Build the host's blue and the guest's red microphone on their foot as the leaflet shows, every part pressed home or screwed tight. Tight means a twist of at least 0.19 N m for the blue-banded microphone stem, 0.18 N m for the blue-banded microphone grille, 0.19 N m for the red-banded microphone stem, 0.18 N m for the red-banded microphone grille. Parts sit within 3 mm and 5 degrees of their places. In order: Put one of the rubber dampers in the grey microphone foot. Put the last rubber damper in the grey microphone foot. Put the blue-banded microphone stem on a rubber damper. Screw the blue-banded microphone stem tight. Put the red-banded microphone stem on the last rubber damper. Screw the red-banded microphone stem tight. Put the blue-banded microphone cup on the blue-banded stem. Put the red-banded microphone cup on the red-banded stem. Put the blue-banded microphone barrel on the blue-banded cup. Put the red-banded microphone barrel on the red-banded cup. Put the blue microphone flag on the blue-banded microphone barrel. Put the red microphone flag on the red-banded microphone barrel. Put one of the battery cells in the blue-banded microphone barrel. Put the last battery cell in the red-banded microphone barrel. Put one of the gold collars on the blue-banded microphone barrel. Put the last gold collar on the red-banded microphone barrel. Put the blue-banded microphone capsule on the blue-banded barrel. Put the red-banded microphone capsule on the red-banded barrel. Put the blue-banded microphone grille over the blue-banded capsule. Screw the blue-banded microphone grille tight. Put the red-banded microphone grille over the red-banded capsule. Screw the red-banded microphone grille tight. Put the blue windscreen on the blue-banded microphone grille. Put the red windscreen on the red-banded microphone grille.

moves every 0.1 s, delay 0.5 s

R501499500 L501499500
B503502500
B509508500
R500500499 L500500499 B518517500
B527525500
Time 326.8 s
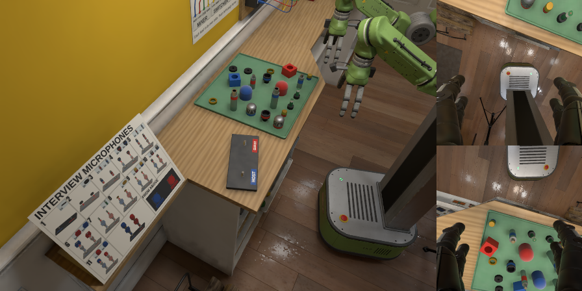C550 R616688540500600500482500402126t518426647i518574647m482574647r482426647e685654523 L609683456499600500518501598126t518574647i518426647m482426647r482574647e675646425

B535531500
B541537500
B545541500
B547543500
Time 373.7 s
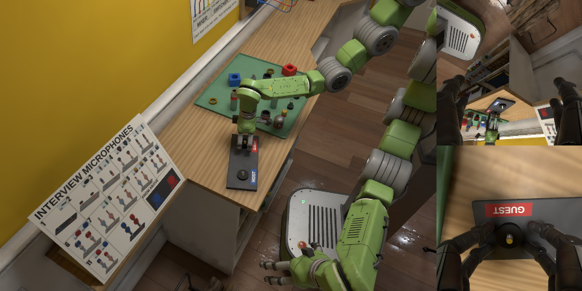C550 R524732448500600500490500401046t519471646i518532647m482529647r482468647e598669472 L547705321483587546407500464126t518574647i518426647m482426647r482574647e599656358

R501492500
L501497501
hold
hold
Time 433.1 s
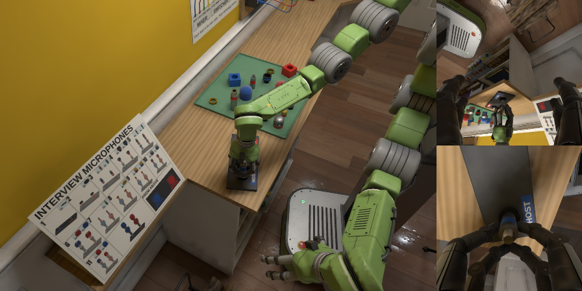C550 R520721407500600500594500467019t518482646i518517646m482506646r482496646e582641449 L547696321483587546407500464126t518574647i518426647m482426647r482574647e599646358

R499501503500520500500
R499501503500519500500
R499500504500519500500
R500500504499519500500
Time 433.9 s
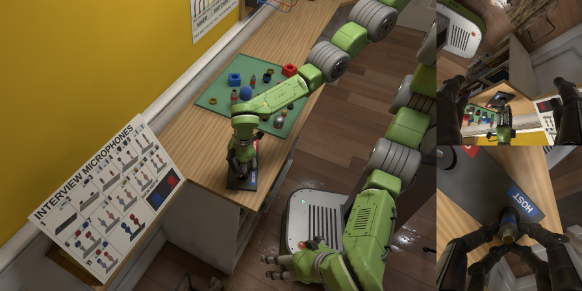C550 R518721408500600500560500420019t518482646i518517646m482506646r482496646e580640449 L547696321483587546407500464126t518574647i518426647m482426647r482574647e599646358

R501500504500519500500i499476489
R501500504500519500500i499476489
R501501504500519500500i499476489
R501501505500520500500i499476489
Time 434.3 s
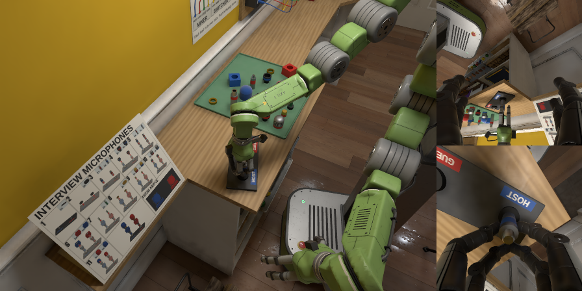C550 R517721409500600500534500406019t518482646i518517646m482506646r482496646e580641450 L547696321483587546407500464126t518574647i518426647m482426647r482574647e599646358

R502500505499520500500t500518492i499476490
R502500504499519501500i499476489
R502501504500519501500i499476489
R502501504500520500500i499476489
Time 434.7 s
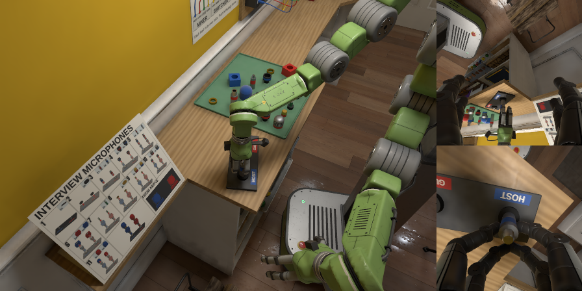C550 R517721410500600500506500400019t518482646i518517646m482506646r482496646e580641450 L547696321483587546407500464126t518574647i518426647m482426647r482574647e599646358

R502501504500520500500i499476489
R503500504500519500500i499476490
R503500504500519500500i499476490
R503501504500519500500t501517493i498476489
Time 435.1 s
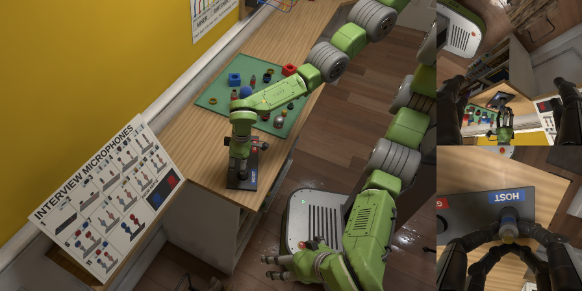C550 R517722411500600499477499403019t518482646i518517646m482506646r482496646e582643452 L547696321483587546407500464126t518574647i518426647m482426647r482574647e599646358

R503501503500519500500i498476489
R503501503500519500500i498476489
R504500503500520500500i498476489
R504500503500520501500i498476490
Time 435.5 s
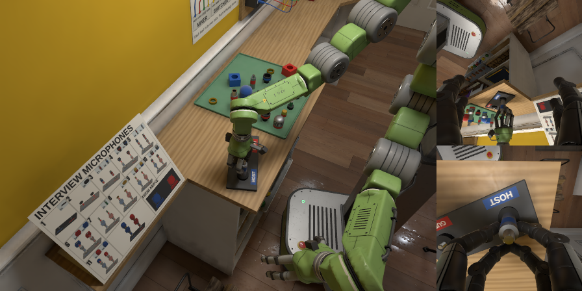C550 R517722413500600499449499414019t518483646i518517646m482506646r482496646e582644453 L547696321483587546407500464126t518574647i518426647m482426647r482574647e599646358

R504501502500519501500i498476489
R504501502500519500500i499476489
R504501502500519500500i499476490
R504500502500519500500i499476490
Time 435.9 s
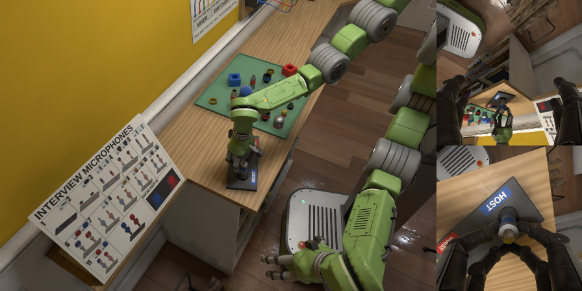C550 R518722414500600499427500432019t519482646i518517646m482506646r482496646e583645454 L547696321483587546407500464126t518574647i518426647m482426647r482574647e599646358

R504500502500519500500i499476489
R504501501500515500500i499476489
Ri499476489
Ri499476489
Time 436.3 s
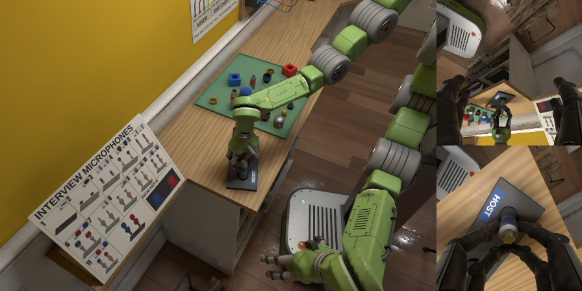C550 R519722415500600499410499456018t519482646i518517646m482506646r482496646e585647454 L547696321483587546407500464126t518574647i518426647m482426647r482574647e599646358

Ri499476489
R501499501500500500500i499476489
hold
hold
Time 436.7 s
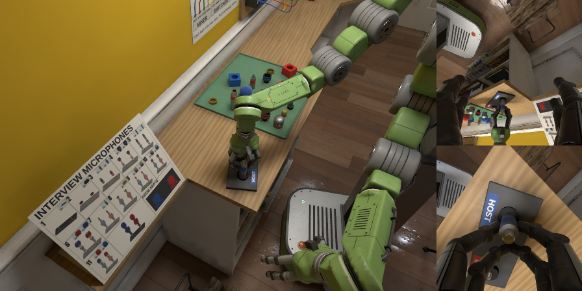C550 R519722415500600499402499479019t519482646i518517646m482506646r482496646e586648455 L547696321483587546407500464126t518574647i518426647m482426647r482574647e599646358

hold
hold
Rt500510496i499486495m500485493r500515492
Rt500501500i500498500m500498500r500502500
Rt500499500i500501500m500501500r500499500
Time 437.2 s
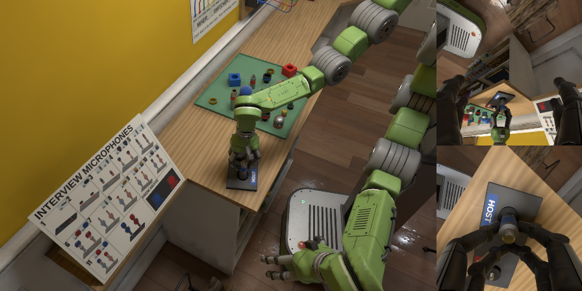C550 R519722415500600499402500479019t519482646i518517646m482506646r482496646e586648455 L547696321483587546407500464126t518574647i518426647m482426647r482574647e599646358

Rt500499500i500501500m500501500r500499500
Rt500498500i500502500m500502499r500499499
Rt500498499m500502499r500498499
Rt500491500i500508500m500511500r500489500
Rt500488500i500512500m500520500r500479500
Rt500491501i500509500r500480500
Rt500497501i500504500
Rt499501500m500505500
Rt499503500i500499500
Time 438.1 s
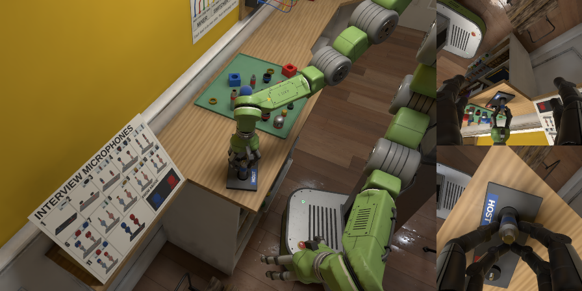C550 R519722415500600499402500479025t519479646i518520646m482509646r482493646e586648455 L547696321483587546407500464126t518574647i518426647m482426647r482574647e599646358

R501500500500496500500
R500500500501487500500t500501500
R498500500501476500500
R496499498500463500500
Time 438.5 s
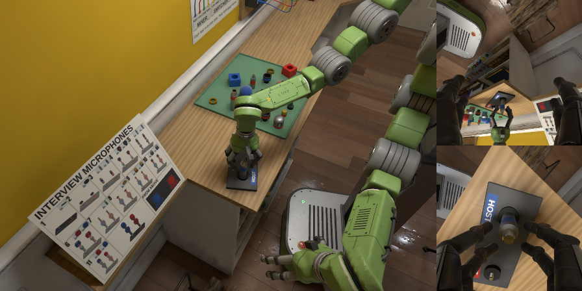C550 R519722415500600499402499479045t519469647i518530646m482528646r482472646e586648455 L547696321483587546407500464126t518574647i518426647m482426647r482574647e599646358

R496499497500455500500
R496499496500452501500
R497499495500452501500
R498498494500452500500
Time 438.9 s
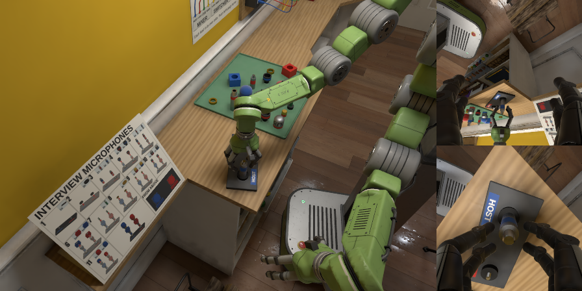C550 R519722415500600500406500466042t518471646i518529646m482529646r482471646e585647454 L547696321483587546407500464126t518574647i518426647m482426647r482574647e599646358

R500499494500452500500
R501499493500452500500
R502499493500451500500
R503498494500452500500
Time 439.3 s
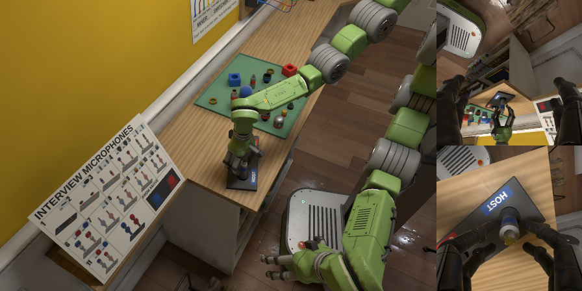C550 R517722413500600500447500415042t518471646i518529646m482529646r482471646e582644452 L547696321483587546407500464126t518574647i518426647m482426647r482574647e599646358

R505498494500452500500
R506499495500452501500
R507499496500452501500
R508499497500452500500
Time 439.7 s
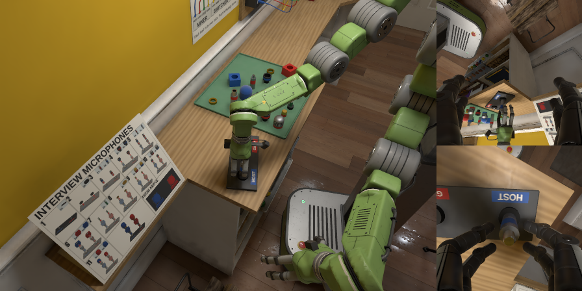C550 R517722410500600500516500401042t518471646i518529646m482529646r482471646e580641450 L547696321483587546407500464126t518574647i518426647m482426647r482574647e599646358

R509499499500452500500
R509499500500452500500
R509500501500452500500
R508499502500452500500
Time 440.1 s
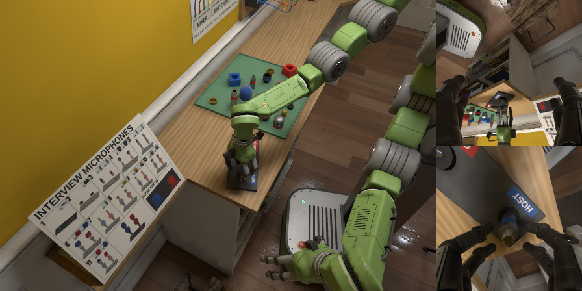C550 R519722407500600500577500437042t518471646i518529646m482529646r482471646e582641449 L547696321483587546407500464126t518574647i518426647m482426647r482574647e599646358

R508499503500452500500
R508499505500451501500
R507499506500451501500
R506499507500452500500
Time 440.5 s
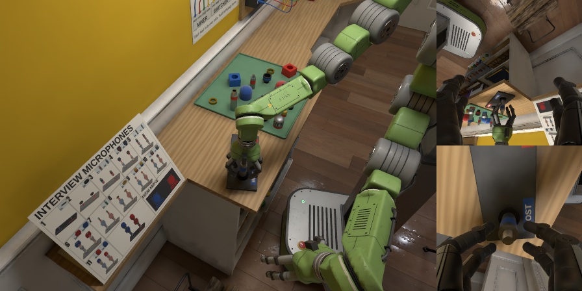C550 R521722407500600500600500503042t518471646i518529646m482529646r482471646e584642449 L547696321483587546407500464126t518574647i518426647m482426647r482574647e599646358

R505500508501452500500
R504500508501452500500
R502499508500452500500
R501499508500452500500
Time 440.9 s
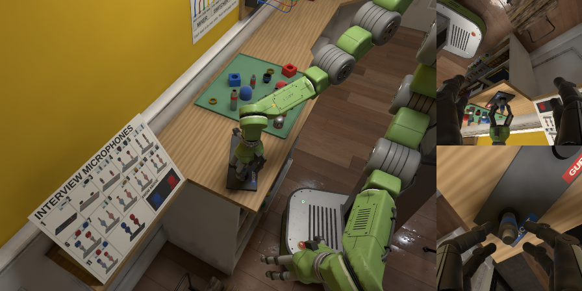C550 R524722408499600500572501569042t518471646i518529646m482529646r482471646e588645452 L547696321483587546407501464126t518574647i518426647m482426647r482574647e599646358

R500499508500452500500
R498499508500451500500
R496498507500451500500
R496499506500452500500
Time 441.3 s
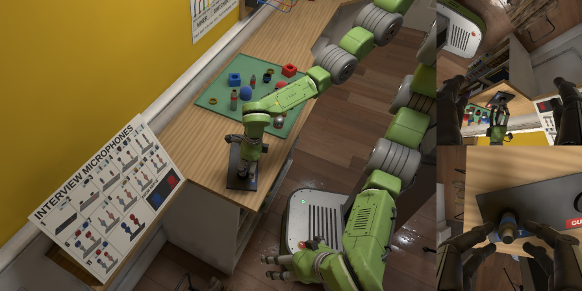C550 R525722411499600500509500600042t518471646i518529646m482529646r482471646e589645454 L547696321483587546407500464126t518574647i518426647m482426647r482574647e599646358

R495499504500456501500
R496499503500464501500
R498499503500476500500
R500499502500489500500
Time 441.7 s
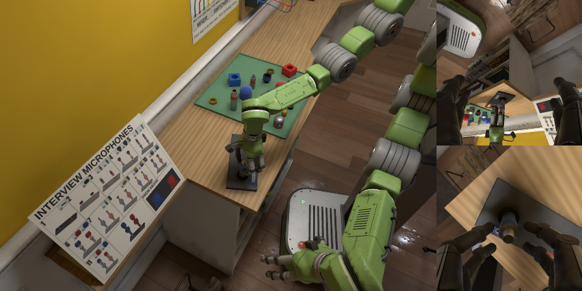C550 R524722414500600500441500580042t518471646i518529646m482529646r482471646e589644455 L547696321483587546407500464126t518574647i518426647m482426647r482574647e599646358

R501499501
hold
hold
Rt500504500i500495500m500495500r500505500
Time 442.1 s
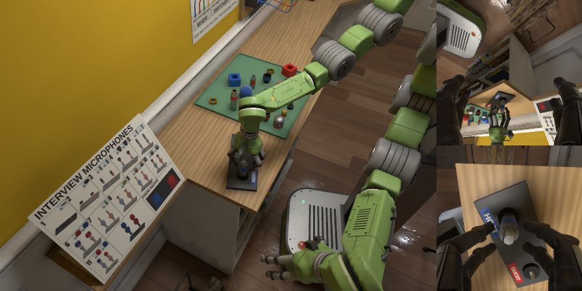C550 R522722415499600499406500534042t518471646i518529646m482529646r482471646e587643455 L547696321483587546407500464126t518574647i518426647m482426647r482574647e599646358

hold
Rt500504500
Rt500504500i500495500m500495500r500504500
Rt500504500m500495500r500504500
Rt500504500i500496500r500504500
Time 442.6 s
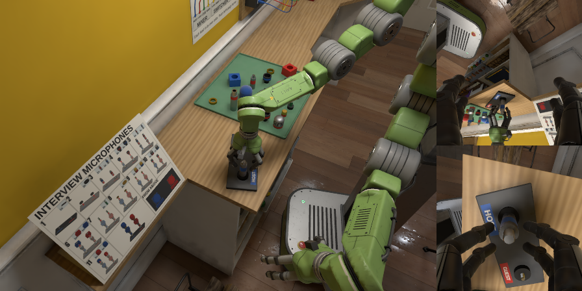C550 R522722415499600499404500528040t518472646i518528646m482528646r482472646e587643455 L547696321483587546407500464126t518574647i518426647m482426647r482574647e599646358

Rt500504500i500496500m500495500r500504500
Rt500504500i500496500m500495500r500504500
Rt500504500i500496500r500504500
Rt500499500i500501500m500495500r500504500
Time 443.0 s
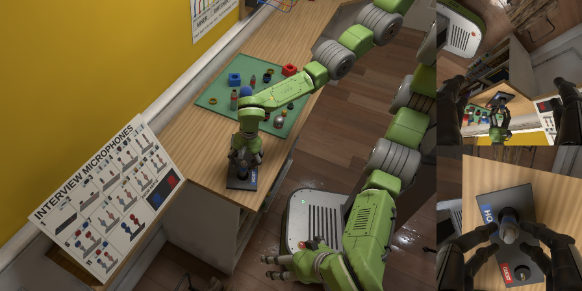C550 R522722415500600499404500529029t518477646i518522646m482522646r482478646e587643455 L547696321483587546407500464126t518574647i518426647m482426647r482574647e599646358

Rt500499500i500501500m500495500r500504500
Rr500504500
Rm500495500r500504500
Rm500495500r500504500
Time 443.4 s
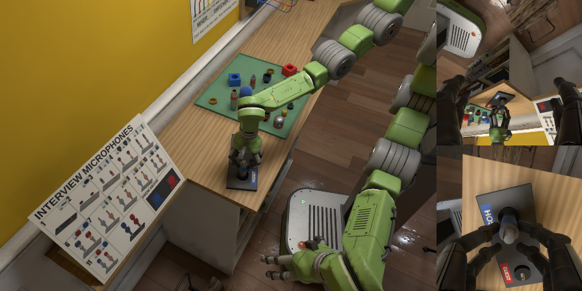C550 R522722415500600499404500529022t518481647i518519647m482516646r482482646e587643455 L547696321483587546407500464126t518574647i518426647m482426647r482574647e599646358

R501499501500502500500m500495500r500504500
R502499501500505500500m500495500r500504500
R503499500500510500500m500496500r500505500
R503499499500515500500m500497500r500505500
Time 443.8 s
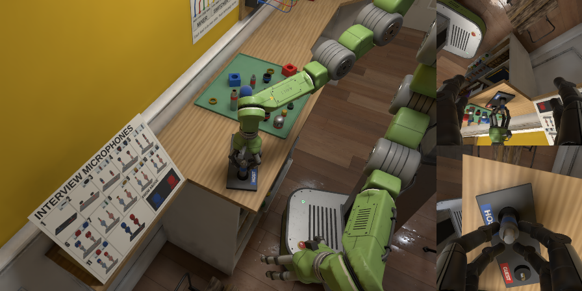C550 R522722415500600499404500529024t518480647i518520647m482511646r482487646e587643455 L547696321483587546407500464126t518574647i518426647m482426647r482574647e599646358

R503499499500519500500r500505500
R504499500500520500500t500507498i500490497m500491496r500508496
R504499500500520500500t500514495i500480493m500481490r500517491
R504499499500519500500t500519492i500473488m500473484r500525485
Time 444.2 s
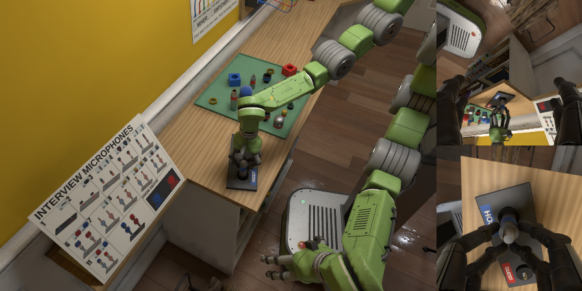C550 R522722415500600500407500536024t518480647i518520647m482506647r482491647e587643455 L547696321483587546407500464126t518574647i518426647m482426647r482574647e599646358

R503499499500516500500
hold
Rt500518493
hold
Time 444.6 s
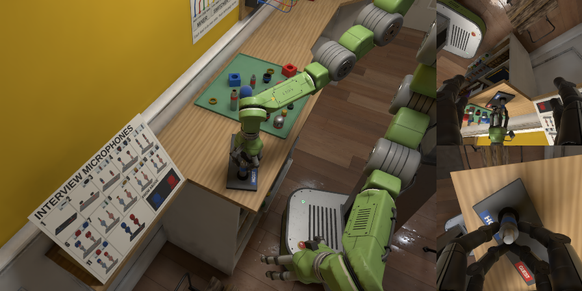C550 R523721415500600500421500561020t518482646i518518646m482505647r482494646e588644455 L547696321483587546407500464126t518574647i518426647m482426647r482574647e599646358

hold
R502499500500504501500
R502500500500512501500
R503501499499517500500
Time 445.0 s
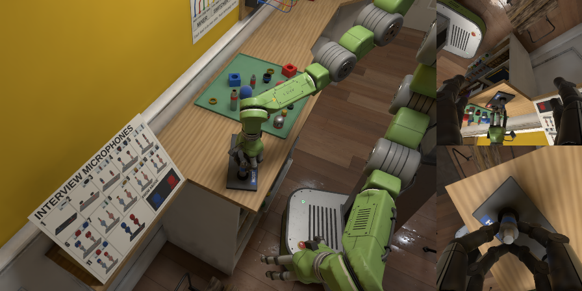C550 R523722414500600500430500572019t518483646i518517646m482504646r482494646e588644455 L547696321483587546407500464126t518574647i518426647m482426647r482574647e599646358

R503501499499519500500
R503502498500520500500
R502502498500520500500
R502501499500519500500
R502501498500519500500
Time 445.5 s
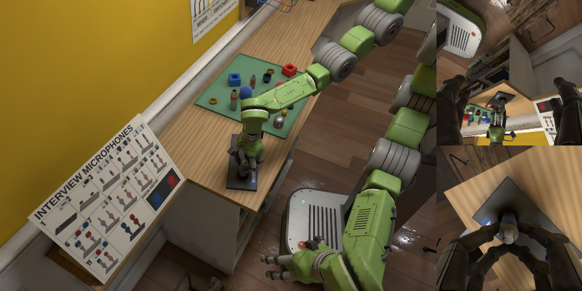C550 R524722414499600500442500581019t518483646i518517646m482504646r482494646e589645455 L547696321483587546407500464126t518574647i518426647m482426647r482574647e599646358

R502501498500520499500
R502501498500520499500
R501501498500519500500
R501501498500519500500
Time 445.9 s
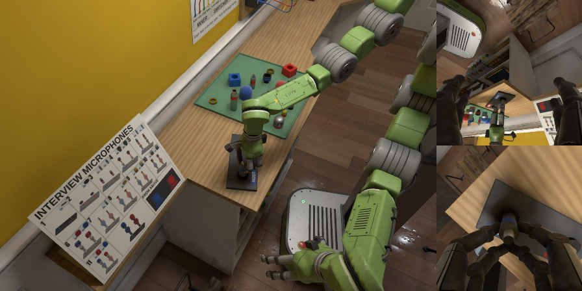C550 R525722413499600499468500595018t518483646i518517646m482504646r482494646e589645454 L547696321483587546407500464126t518574647i518426647m482426647r482574647e599646358

R501501498500520500500
R501501498500520500500
R501501499500519500500
R500501499500519499500
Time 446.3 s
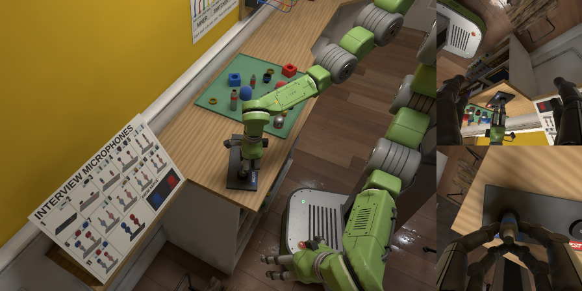C550 R525722411499600499497500600018t518483646i518517646m482504646r482494646e589645454 L547696321483587546407500464126t518574647i518426647m482426647r482574647e599646358

R500501499500519499500
R500501499500520500500
R500501499500520500500
R500501499500519500500
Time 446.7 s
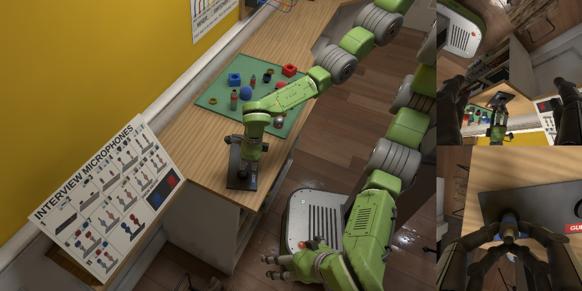C550 R525722410499600500526501597018t518483646i518517646m482504646r482494646e589646453 L547696321483587546407500464126t518574647i518426647m482426647r482574647e599646358

R500501499500519500500
R499501499500520500500
R499501499500520499500
R499501500499519499500
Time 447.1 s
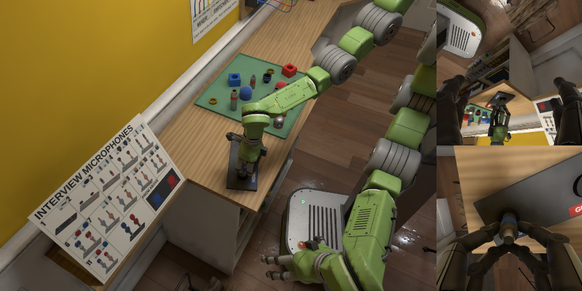C550 R525722409499600500553500585018t518483646i518517646m482504646r482494646e588645452 L547696321483587546407500464126t518574647i518426647m482426647r482574647e599646358

R499501500499519500500
R499501500500519500500
R499501500500519500500
R499501500500520500500
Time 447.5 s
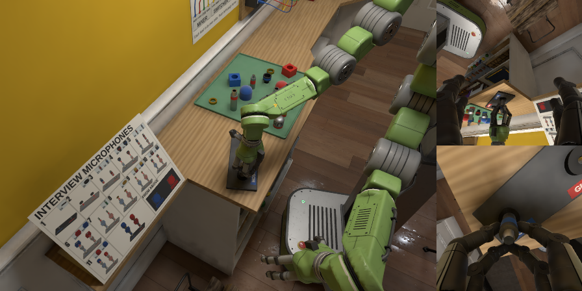C550 R524722408499600500575500566018t518483646i518517646m482504646r482494646e586644451 L547696321483587546407500464126t518574647i518426647m482426647r482574647e599646358

R499501501500520500500
R499501501500519500500
R499501501500519500500
R498501501500520500500
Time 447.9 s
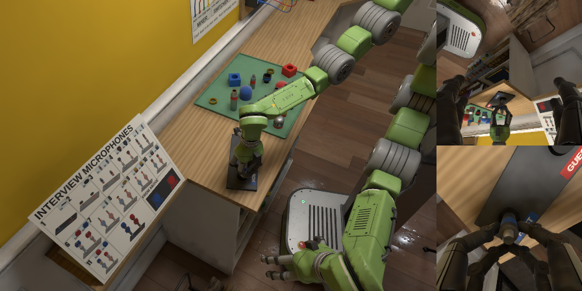C550 R523722407499600500591501542018t518483646i518517646m482504646r482494646e585643450 L547696321483587546407500464126t518574647i518426647m482426647r482574647e599646358

R498501501500520500500t501518492i499475489
R499501502499519500500i499475489
R499501502499519500500i499475489
R499501502500519500500i499475489
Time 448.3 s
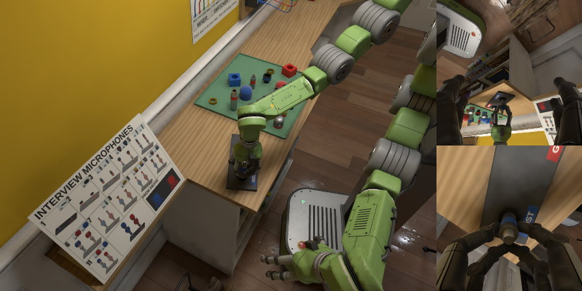C550 R522722407499600500599501515018t518483646i518517646m482504646r482494646e584643449 L547696321483587546407500464126t518574647i518426647m482426647r482574647e599646358

R499501502500520500500i499475489
R499501503500520500500i499475489
R499501503500519499500
R499501503499519499500
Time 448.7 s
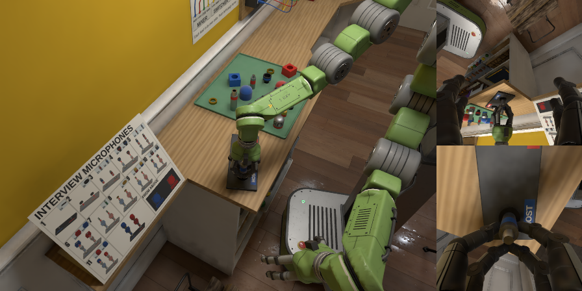C550 R521722407499600500599501485018t519483646i518517646m482504646r482494646e583642449 L547696321483587546407500464126t518574647i518426647m482426647r482574647e599646358

R499501503499520500500
R500501504500520500500
R500501504500519500500
R500501504500519500500
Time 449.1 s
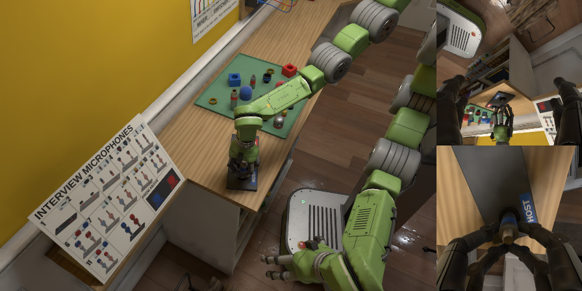C550 R519722407500600500591500457018t519483646i518517646m482504646r482494646e582641449 L547696321483587546407500464126t518574647i518426647m482426647r482574647e599646358

R500501504500520500500
R500501504500520500500
R500501504500519500500
R501501504500519500500
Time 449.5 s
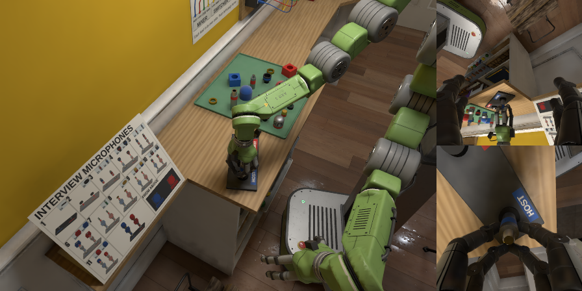C550 R518722408500600500574500433018t519483646i518517646m482504646r482494646e581640449 L547696321483587546407500464126t518574647i518426647m482426647r482574647e599646358

R501501504500520500500
R501501504500520500500
R501501504500519500500
R502501504500519500500
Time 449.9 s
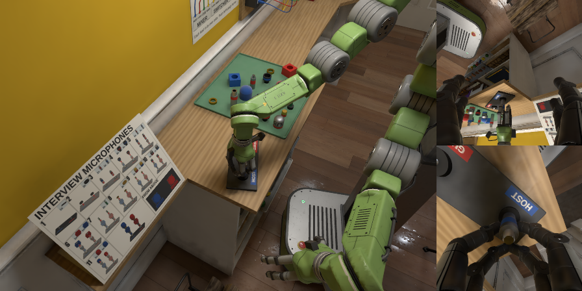C550 R517722408500600500552500414018t519483646i518517646m482504646r482494646e580640449 L547696321483587546407500464126t518574647i518426647m482426647r482574647e599646358

R502501504500520500500
R502501504499520500500
R502501504499519500500
R502501504500519500500
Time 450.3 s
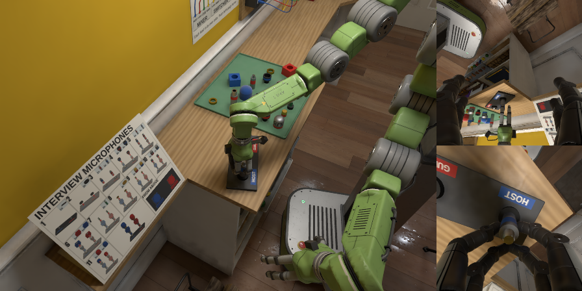C550 R517722410500600500525500403018t519483646i518517646m482504646r482494646e580640450 L547696321483587546407500464126t518574647i518426647m482426647r482574647e599646358

R503501504500520500500
R503501504500520500500
R503501504500520500500
R503501504500519500500
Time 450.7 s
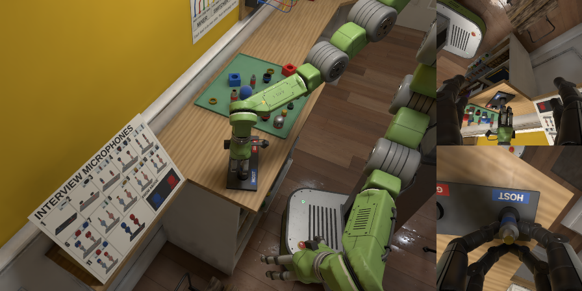C550 R517722411500600499496499400018t519483646i518517646m482504646r482494646e581642451 L547696321483587546407500464126t518574647i518426647m482426647r482574647e599646358

R503501504500519500500
R504501504500520500500
R504501503500520500500
R504501503500519500500
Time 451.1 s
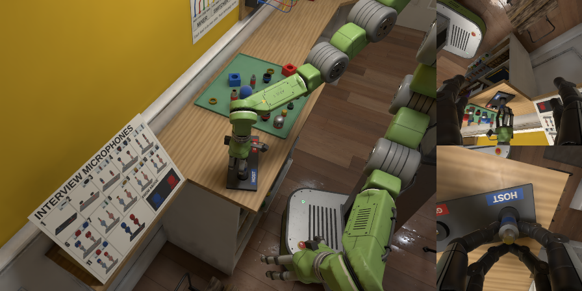C550 R517722412500600500467500406018t519483646i518517646m482504646r482494646e581643452 L547696321483587546407500464126t518574647i518426647m482426647r482574647e599646358

R504501503500519500500
R504501503500520500500
R504501503500520500500
R504501502500519500500
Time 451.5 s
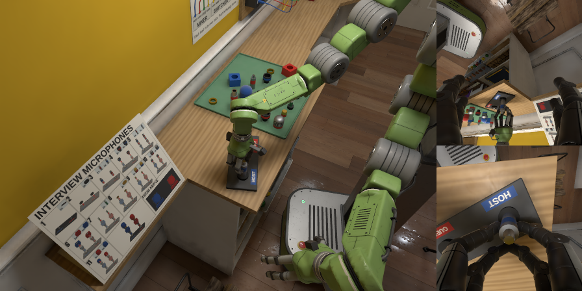C550 R517722413500600499441500419018t519483646i518517646m482504646r482494646e582644453 L547696321483587546407500464126t518574647i518426647m482426647r482574647e599646358

R504501502500519500500
R505501502500520500500
R505501502500520500500
R504501501500519500500
